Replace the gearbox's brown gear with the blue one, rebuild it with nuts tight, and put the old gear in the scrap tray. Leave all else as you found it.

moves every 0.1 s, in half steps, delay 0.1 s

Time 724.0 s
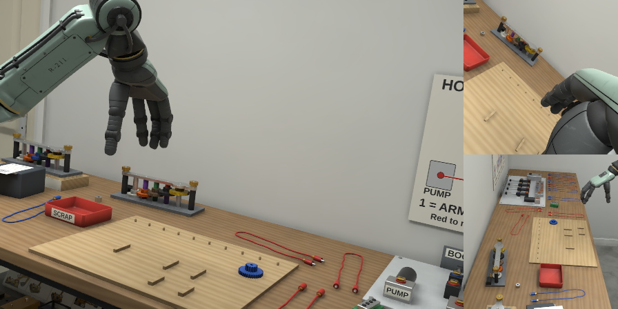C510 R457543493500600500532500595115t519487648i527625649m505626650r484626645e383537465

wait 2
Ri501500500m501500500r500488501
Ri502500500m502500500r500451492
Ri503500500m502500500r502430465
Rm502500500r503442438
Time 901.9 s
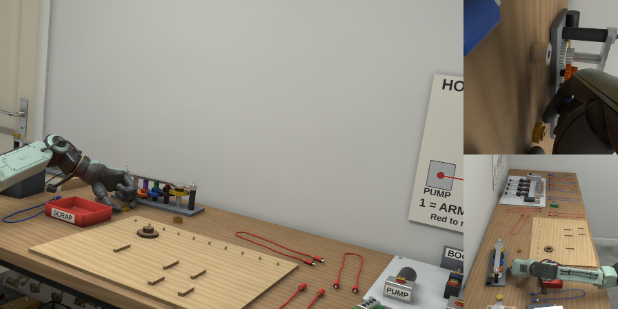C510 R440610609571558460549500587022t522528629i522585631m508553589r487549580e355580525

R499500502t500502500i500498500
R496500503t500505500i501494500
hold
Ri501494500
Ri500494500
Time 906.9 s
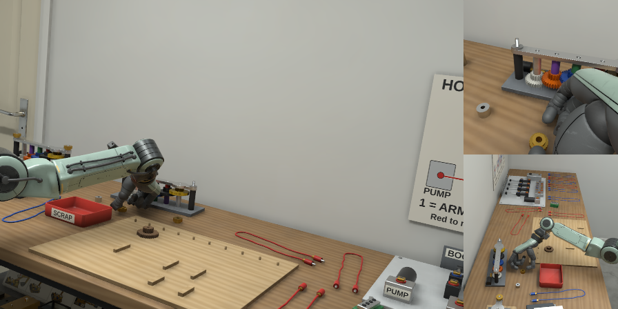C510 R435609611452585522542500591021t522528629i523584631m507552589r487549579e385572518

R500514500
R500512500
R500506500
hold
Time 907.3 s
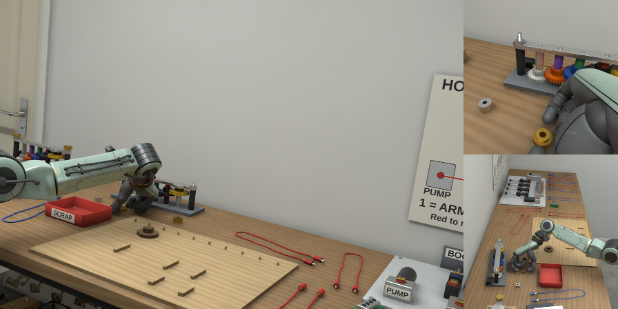C510 R435612611452585522542500591021t522528629i523584631m507552589r487549579e385572518

hold
Rt500503500i500496500
Rt500505500i500495500
Ri500495500
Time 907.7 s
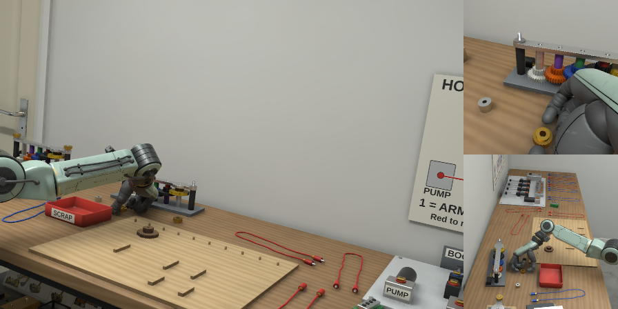C510 R435612611452585522542500591019t522530629i523582631m507552589r487549579e385572518

Ri500495500
Rt500502500i501495500
Ri501495500
Rt500503500i501495500
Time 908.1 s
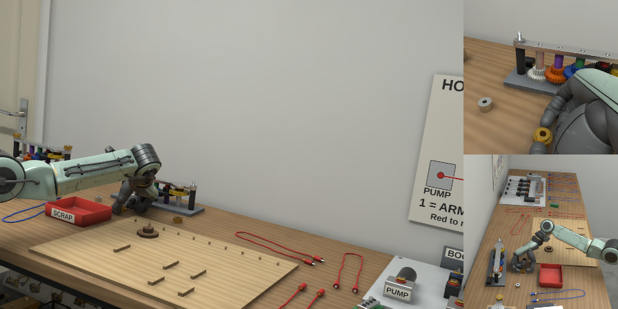C510 R435612611452585522542500591011t522534629i524576631m507552589r487549579e385572518

Rt500503500i500495500
Rt500500499i500498499
Rt501502498i501496497m501500498r500500498
Rt501506497i501494496m501500496r500500496
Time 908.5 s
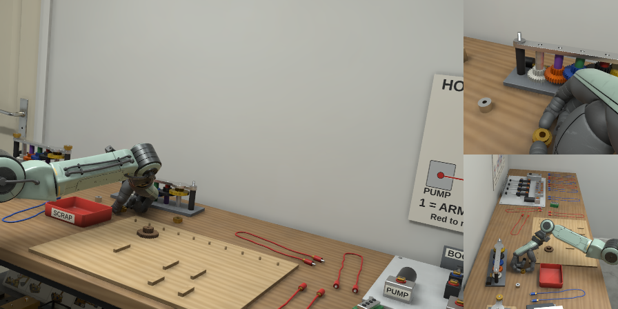C510 R435612611452585522542500591010t522534629i524574631m507552589r487549579e385572518

Ri501494497
Rt500507497i501492497m500500496r500500497
Rm500500496r500500497
Rm500500496r500500497
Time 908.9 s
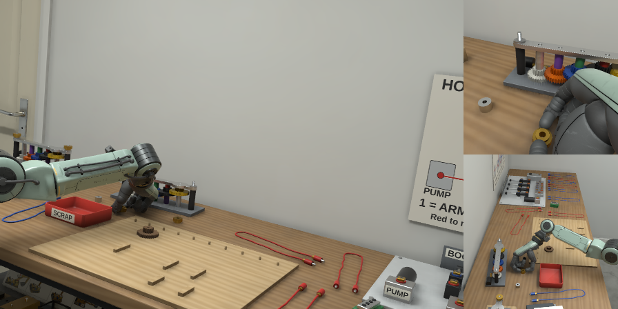C510 R435612611452585522542500591008t523536629i524574631m508552584r487549575e385572518

Rm500500496r500500497
R500502500m500500496r500501497
hold
Rm500501497r500501497
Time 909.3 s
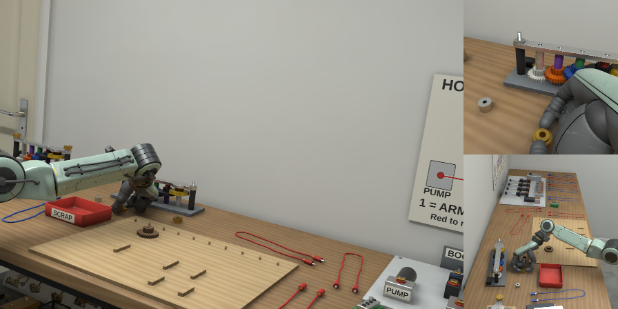C510 R435612611452585522542500591008t522536629i524574631m508552579r487549571e385572518

R500498500
R500492500
R500486500t500505498i501493497m500501499r499502499
R500484500
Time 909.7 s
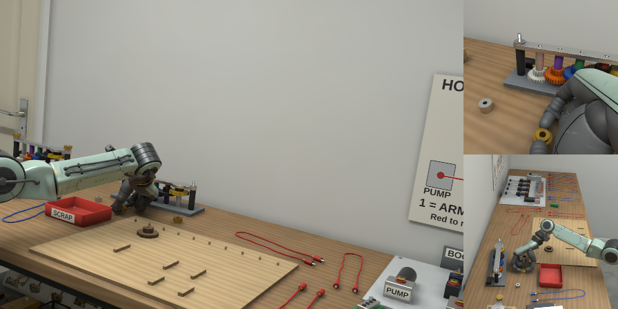C510 R435611611452585522542500591009t522536629i524574631m508553577r487550568e385572518

R500488500
hold
hold
hold
R500498500497500494500
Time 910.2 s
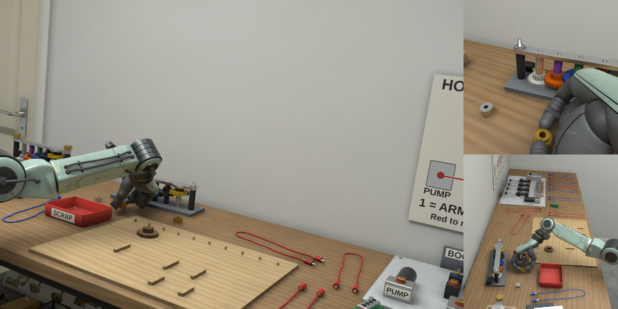C510 R435609611452585522542500591009t522536629i524574631m508554576r486552568e385572518

R500496500493500487500
R499496502489500478500
R499498502486500472500
R499496502485502469500
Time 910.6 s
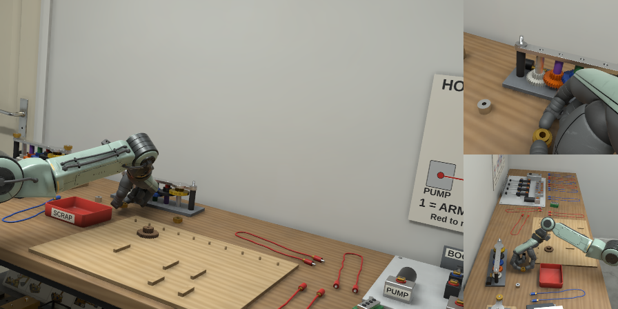C510 R435608611460590518542500591009t522536629i524574631m508554576r486552568e383573518

R499496502485502469500t501507497i502492496
R499498502485500469500
R499498502485500469500
R499498502485500469500
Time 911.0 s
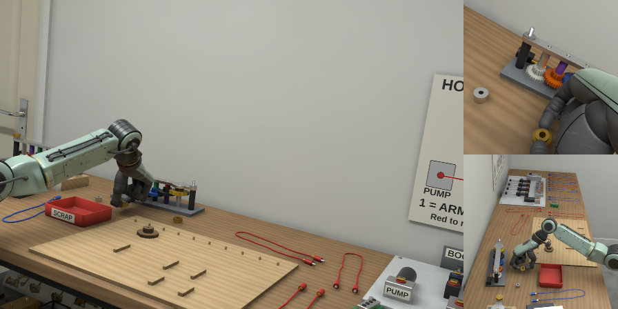C510 R436608610483598508543500590009t522536629i524574631m508554576r486552568e377575520

R499498502485500469500
R499500502486500467500
R499500502485500469500
R499500502485500469500
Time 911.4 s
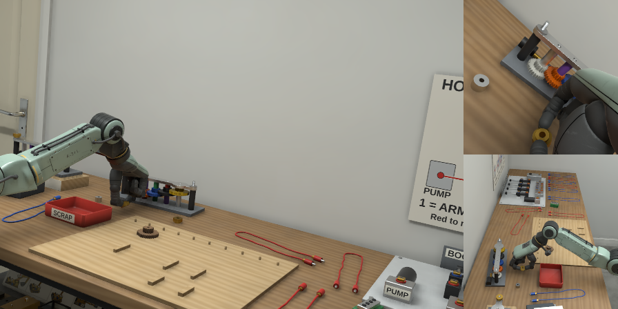C510 R437608610507600497543500590009t522536629i525574631m508554576r486552568e371577521

R499500502485500469500
R499502502485502469500
R499500502485502469500
R499502502485500469500
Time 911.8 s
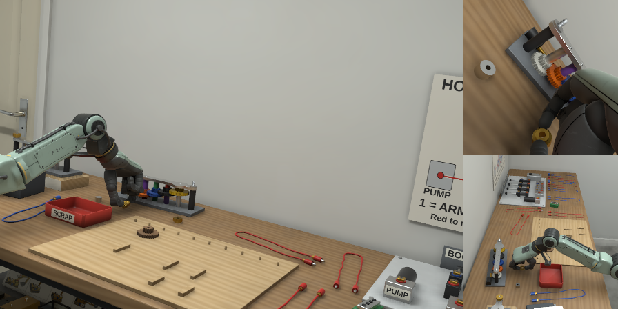C510 R438608610530594485544500590009t522536629i525574631m508554576r486552568e365578522

R502502501485500469500
R502504501483500468500
R499504502483500468500
R499504502485502469500
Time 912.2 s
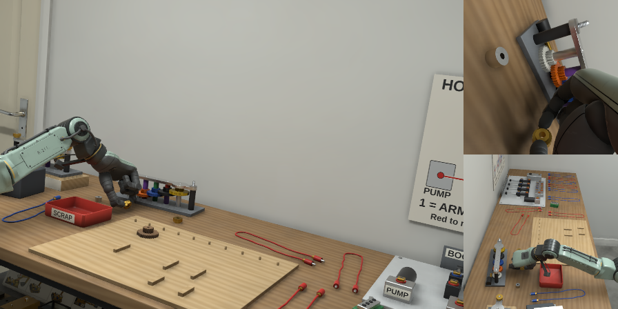C510 R440608610551582474544500590009t522536629i525573631m508554576r486552568e360580523

R500504500485502469500
R500502500486500472500
R499502502488500475500
R500502500491500484500
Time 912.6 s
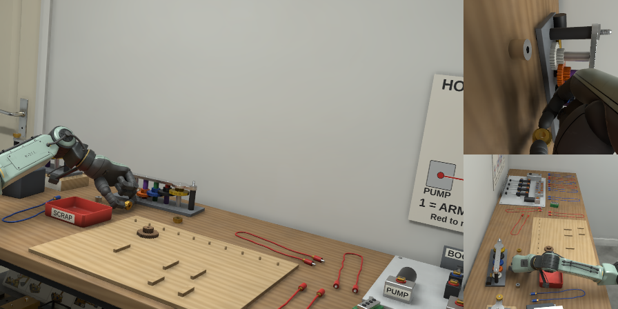C510 R440608610568565465545500589009t522536629i525573631m508554576r486552568e356580523

R502502501494500490500
R502502501498500495500
R500500500
hold
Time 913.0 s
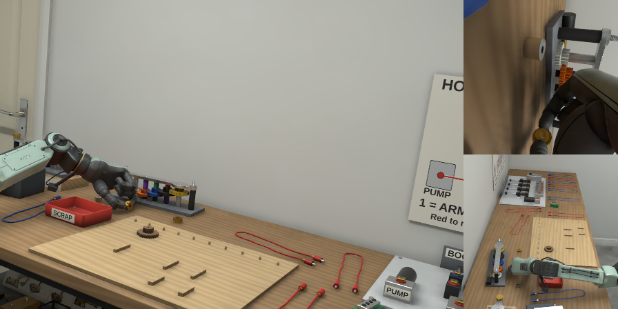C510 R441608610573557463545500589009t522536629i525573631m508554576r486552568e355580524

hold
R500504500498500499500
R500508500
R500508500499500497500
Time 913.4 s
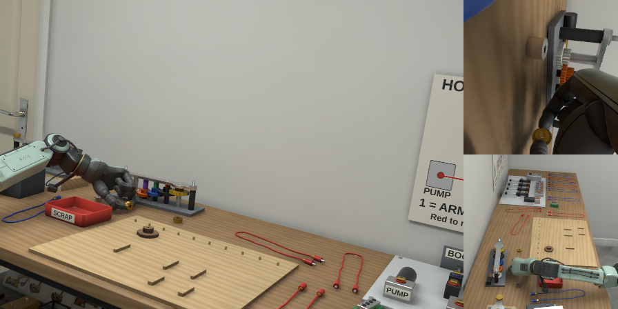C510 R441609610574556462545500589009t522536629i525573631m508554576r486552568e355580524

R498508499
hold
hold
hold
Rt501503498i500496498
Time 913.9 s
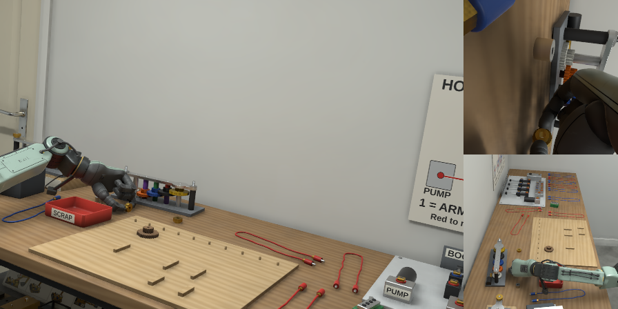C510 R441610609574555462545500589009t522536629i525574631m508554576r486552568e354580524

Rt501500500i500499500
Rt500499500i500501500
hold
Rt500498500i500502500
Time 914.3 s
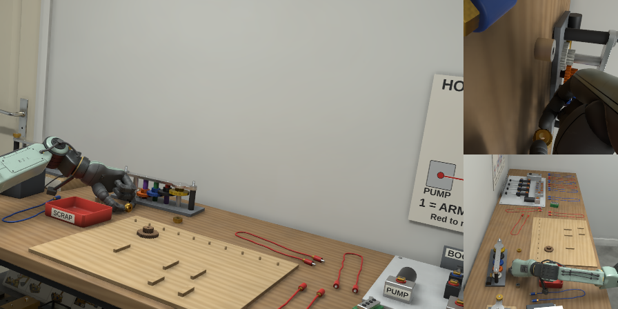C510 R441610609574555462545500589010t522535629i524574631m508554576r486552568e354580523

Rt500498500i500503500m500500501r500499501
Rt500495500i499507500m500499506r500498505
Rt500493500i498508499m500500507r500499506
Rt500495500m500500507r500499506
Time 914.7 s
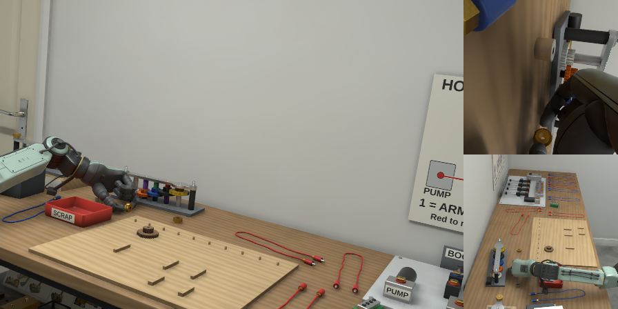C510 R441610609574555462545500589016t522531629i524580631m508553580r486550571e354580523

Rt500499500m500500507r500499506
Ri500501500m500499506r501499505
Rr501499504
hold
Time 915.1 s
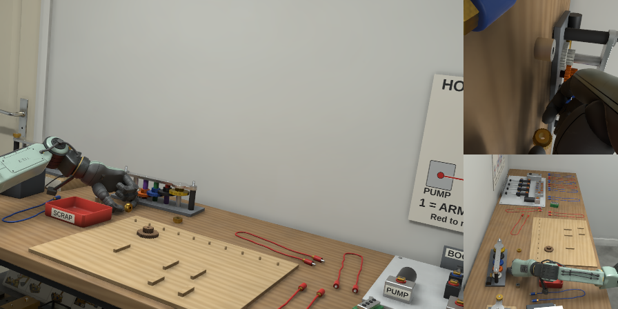C510 R441610609574555462545500589021t522529629i523584630m508553589r487549579e354580523

hold
R504498497503500506500
R507498495507500516500
R510498494513500523500
R512496491514498528500
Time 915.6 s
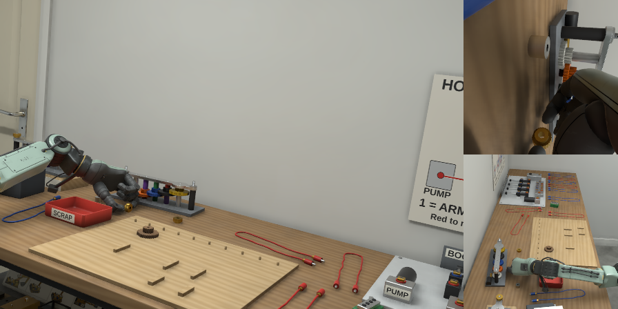C510 R441610609571560464545500589020t522529629i523584630m508553589r487549580e355580523

R508496493516498534500
R506498497517500535500m500500501
R504498497517500532500
R503500499517500532500
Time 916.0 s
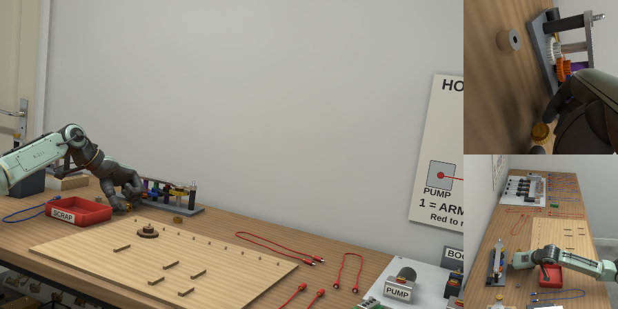C510 R442610608555579473545500590020t522529629i523584630m508553589r487549580e360580522

R503500499516500534500
R503498499516500534500
R503498499516500534500
R504500497517500535500
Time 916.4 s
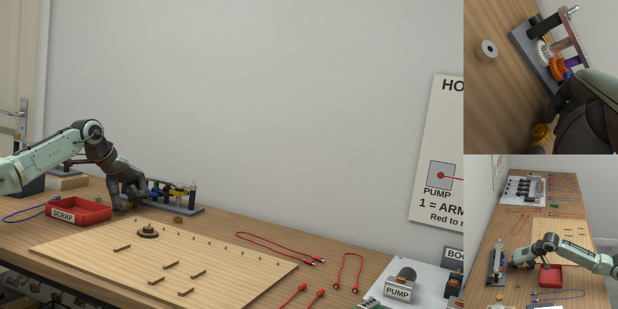C510 R442611609533593484544500590020t522529629i523584630m508553590r487549580e365579521

R504500497517500535500
R503500499517498532500
R503502499517498532500
R501502498516500534500
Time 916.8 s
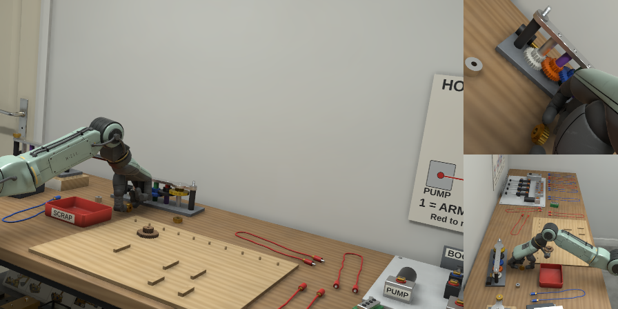C510 R441611609508600496543500590020t522529629i523584630m508553590r487549580e372577521

R503502499516500534500
R503502499516500534500
R503502499516500534500
R503502499516500534500
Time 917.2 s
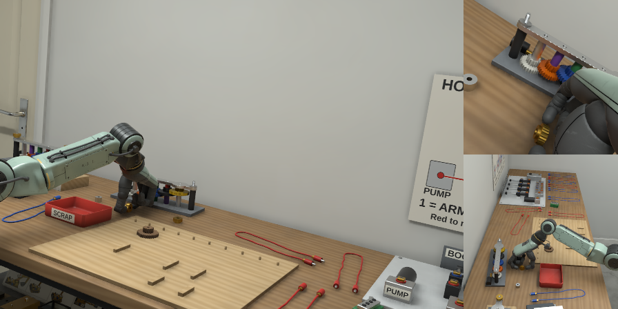C510 R440611609483598508543500590020t522529629i523584630m508553590r487549580e379574520

R501504498515500531500
R501504498513500526500
R501504498510500519500
R500500500507500513500
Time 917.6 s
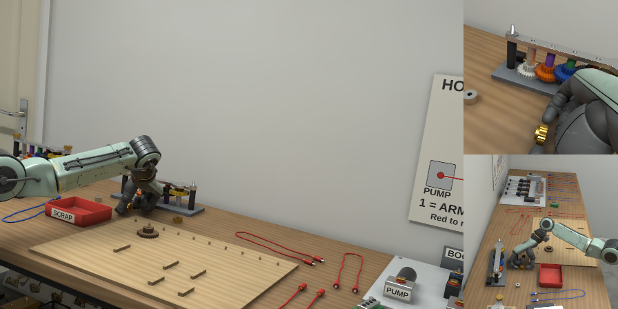C510 R440612609460590518543500590020t522529629i523584630m508553590r487549580e385571518

R500500500503500506500
R500500500
hold
hold
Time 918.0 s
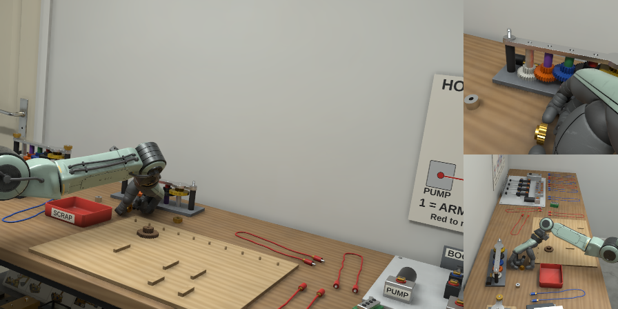C510 R440612610455587521542500591020t522529629i523584630m508553590r487549580e387571518

Rt500502500i500499500
Rt500505500i500495500
hold
Ri500495500
Ri500495500
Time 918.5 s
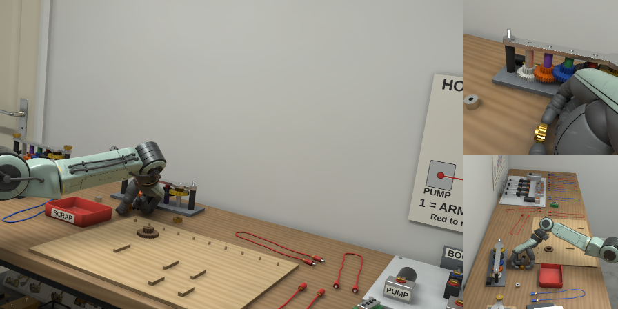C510 R440612610455587521543500591015t522533629i523580630m508553590r487549580e387571518

Rt500501500
Rt500502500i500495500
Rt500503500i500500501
Rt500500499i500499499
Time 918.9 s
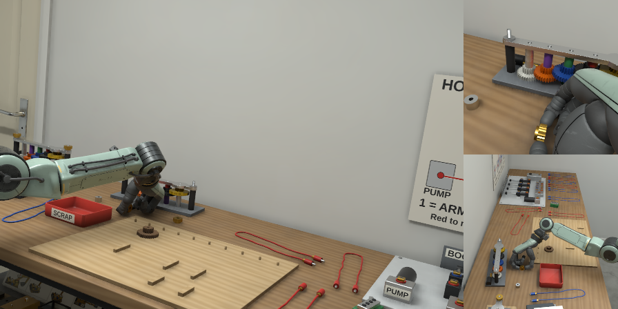C510 R440612610455587521543500591010t522534629i524575631m508553590r487549580e387571518

Rt501502498i501497498m500500498r500500498
Rt501505498i501493497m500499496r500500496
Rt501506498
Rt500507498i501493498m500500496r500500496
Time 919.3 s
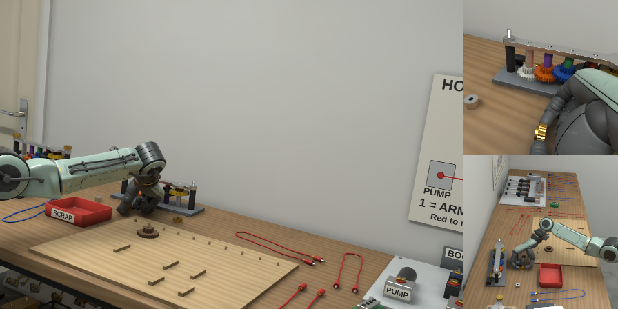C510 R440612610455587521543500591009t522535628i524574630m508552588r487549577e387571518

Rm500500496r500500497
Ri501493497m500500496r500500497
R500496500m500500496r500500497
R500490500
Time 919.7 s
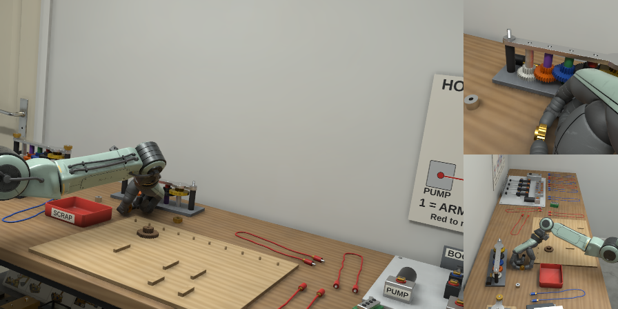C510 R440612610455587521543500591008t522536628i524574630m508552583r487549573e387571518

R500488500m500500496r500501497
R500490500
R500494500
Rm500501498r499501498
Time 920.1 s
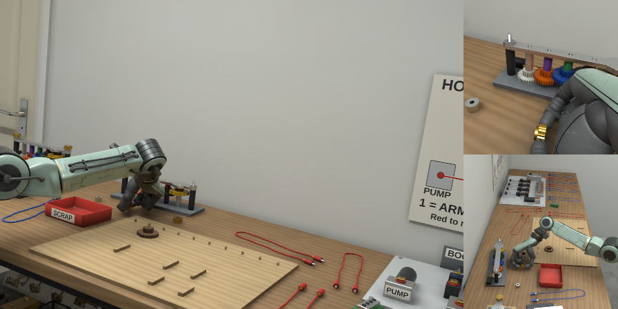C510 R440610610455587521543500591008t522536629i524574630m508552578r487549570e387571518

hold
hold
R500498500497500494500m500501499r500501499
R498496499493500484500
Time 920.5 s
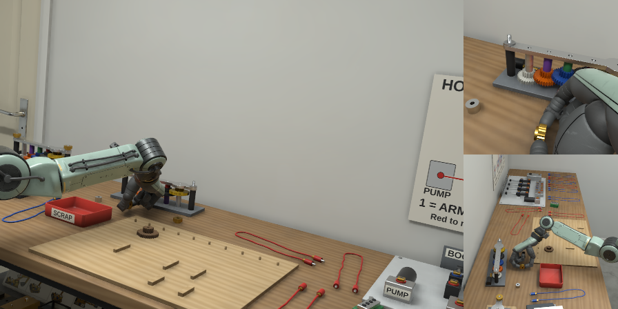C510 R440609610456587521543500590008t522536629i524574630m508553576r486550568e387570518

R497496501488500475500
R496496503485502469500
R496496503483500468500
R496498503483500468500
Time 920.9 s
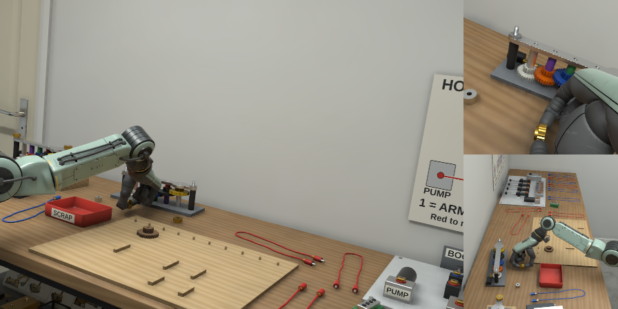C510 R440609609474596512543500590009t522536629i524574630m508554575r486551567e382573519

R498498504484500466500
R496498503484500466500
R495498502484500466500
R495498502484500466500
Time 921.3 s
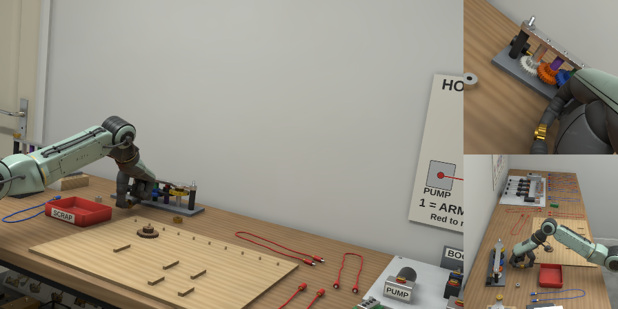C510 R441609609499600500543500590009t522536629i524574630m508554575r486551567e376575521

R496500503483500468500
R499500502483502468500
R497500501484502466500
R496502503484500466500
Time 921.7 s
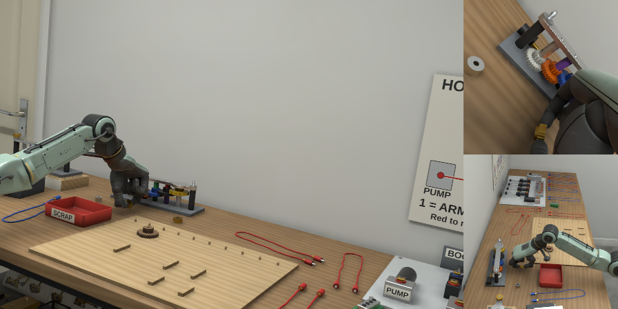C510 R441608609524596488544500590009t522536629i524574630m508554575r486551567e369577522

R496502503483500465500
R496502503483500465500
R497504501483500468500
R497504501483500468500
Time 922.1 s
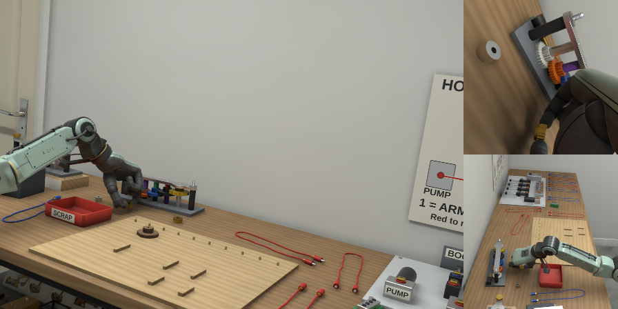C510 R442608609548585476545500590009t522536629i524574630m508554575r486551567e362579522

R499504502484500466500
R499504502484500466500
R497504501485500469500
R497504501485502473500
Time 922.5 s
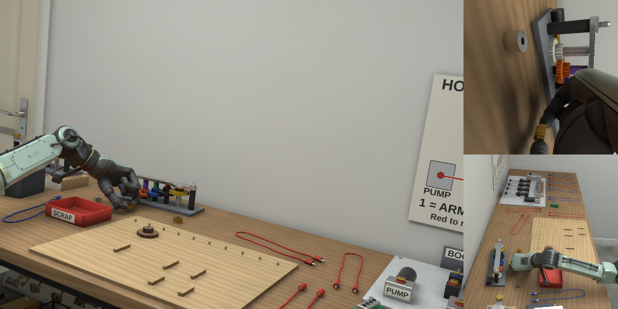C510 R442608609566567467545500589009t522536629i524574630m508554575r486551567e357580523

R499504502490500481500
R499500502493500487500
R500500500497500494500
R500500500
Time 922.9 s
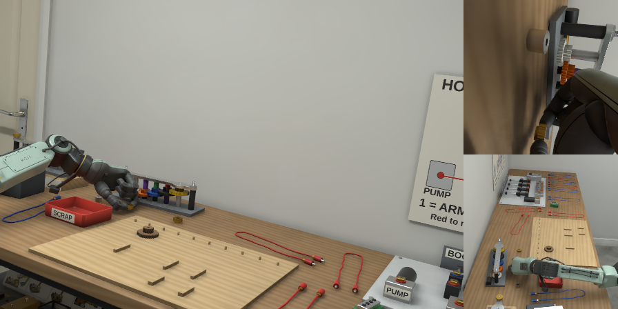C510 R442608609574555462545500589009t522536629i524574630m508554575r486551567e355580524

hold
hold
R501504498
R501506498
R500508500
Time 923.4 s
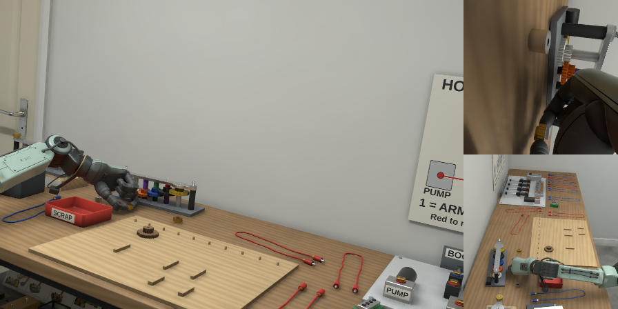C510 R443609609575555462545500589009t522536629i524574630m508554575r486551567e355580523

R500506500
hold
hold
R500500500t501503499i501496499
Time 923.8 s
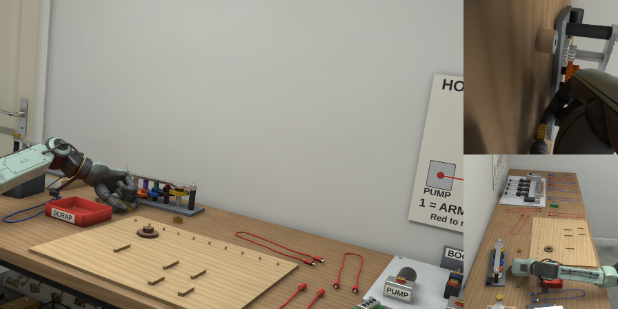C510 R443610609575555462545500589009t522536629i524574630m508554575r486551567e355580523

Rt499500500i500499500
R500500500t500499500i500501500
hold
Rt500499499i500501499
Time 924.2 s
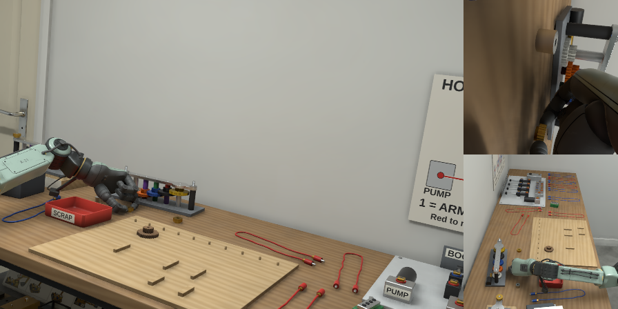C510 R443610609575555462545500589011t522535629i524575631m508554575r486551567e355580523

Rt500498500
Rt500494501i499505499m500500501r500500501
Rt500492501i499509500m500499506r500498506
Rt500495500i499507500m500499507r500497508
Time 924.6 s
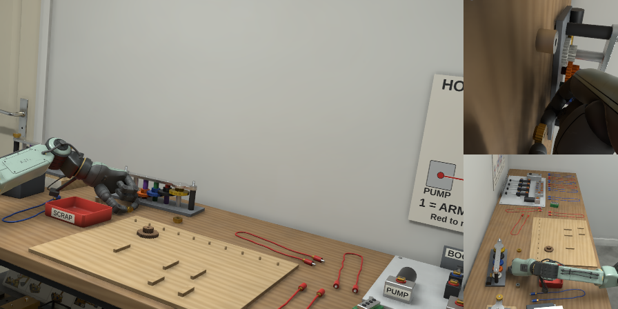C510 R443610609575555462545500589017t522531629i523579630m508554576r486551568e355580523

Rt500500499m500500507r500497508
R500492500m500500507r500499506
R500478500m499500506r500500504
R500466500m499499505
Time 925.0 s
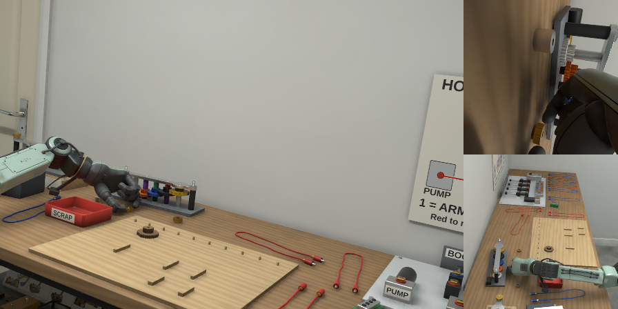C510 R443609609575555462545500589021t522529628i523584630m508553586r486548578e355580523

R500458500
R500460500m500500501r500500501
R500470500
R500482500
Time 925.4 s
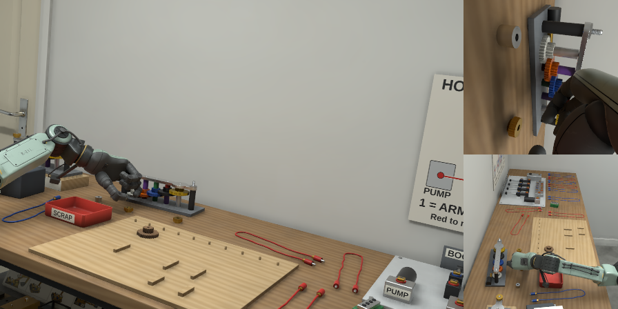C510 R443600609575555462545500589020t522529628i523584630m508552589r486548579e355580524

hold
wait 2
Rt500499502i500501503m500500501
Rt501493510i500510512m500501513
Rt501478519i501525519m499511537
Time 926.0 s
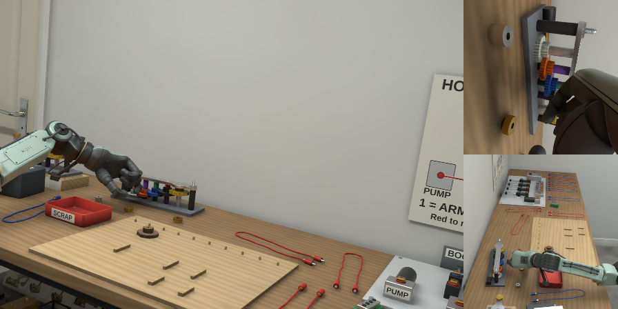C510 R443599609575555462545500589021t522529629i522585631m508553590r486548580e356580524

Rt499467517i506534514m499545554
Rt499467508i507524506m501562544
Rt497481500i506510501m502555520
Rt498491498i503505499m501533502
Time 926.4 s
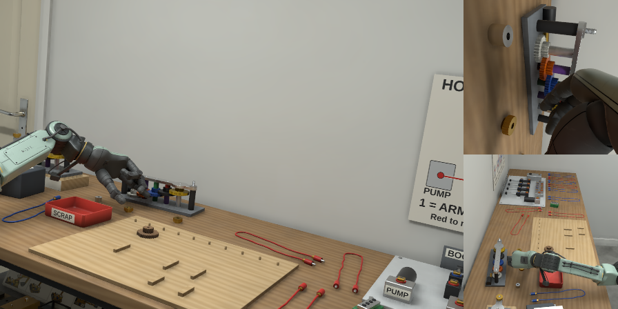C510 R443599609575555462545500589092t522495649i527620650m507593647r486548580e356580525

Rm500514499
Ri501503499
hold
Rt500506501i501500500m500499500
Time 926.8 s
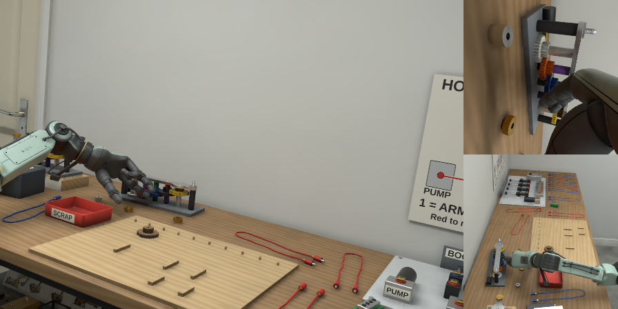C510 R443599609575555462545500589115t520487647i530623650m508625650r486548580e356580525

R500500500503498504500t500510501i500495500m500495500
R500498500504494509500t500512501i500492500m500492500
R499498497507492513500t500511500i500492499m500490500
R499498497507492516500t500511500i500494498m500490500
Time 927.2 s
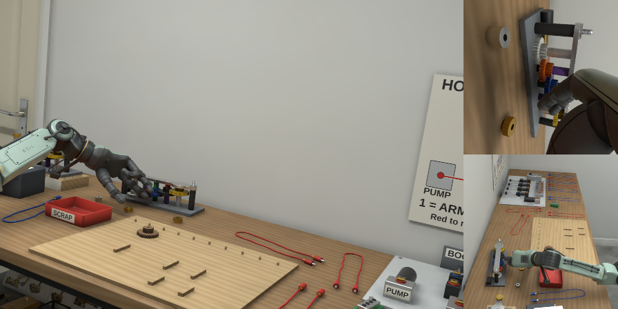C510 R442599609573559466542500591100t520498649i530615651m508619650r486548580e356580524

R499498497506492517500t500510500i500494499m500489500
R501498498506492517500t500511500i500492500m500489500
R500498500507492517500t500511500i500491500m500489500
R501498498506492517500t500511500i500490500m500490500
